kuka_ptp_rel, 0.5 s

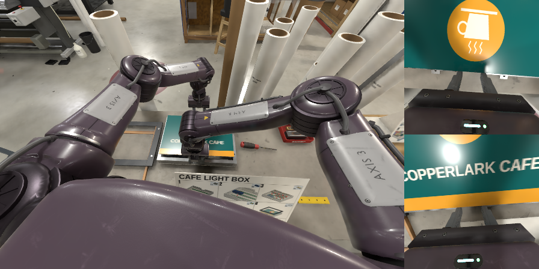R joints 93 -13 -116 89 -63 -3 -2, 358 123 970, 9 2 -100, 25 -97 0, 45. L joints 88 12 -122 41 -69 26 138, 614 191 969, -9 -3 -100, -25 97 0, 42. Torso joints 873. Base. Head 17 57. Camera 125 23 1570, 51 16 -84, 30 -96 0

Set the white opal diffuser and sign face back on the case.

R: PTP_REL {A1 -0.27, A2 0.60, A3 -0.18, A4 0.16, A5 0.63, A6 -0.06, A7 -0.58}
L: PTP_REL {A1 -0.54, A2 -1.52, A3 -0.77, A4 -1.98, A5 -0.39, A6 0.68, A7 -0.15}
